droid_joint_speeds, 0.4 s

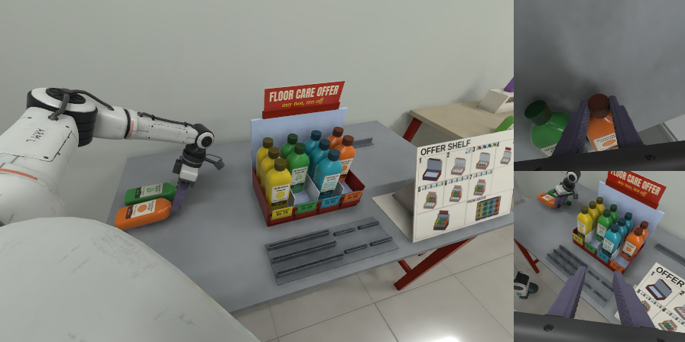R joints 105 45 -88 64 136 -83 -60, 573 -175 415, 7 74 -67, 99 -10 0, 44. L joints 88 64 -121 77 93 -89 -32, 329 529 47, -49 17 -86, -64 -74 22, 32. Torso joints 397. Base. Head 36 42. Camera 138 50 593, 60 44 -67, 59 -81 0

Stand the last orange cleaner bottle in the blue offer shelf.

[0.00, 0.00, 0.00, 0.00, 0.00, 0.00, 0.00, 0.65, 0.30, 0.57, 0.23, 0.53, 0.02, 0.03, -0.11, 0.82, 0.000, 0.000, 0.000, 0.000, 0.00, 0.00]
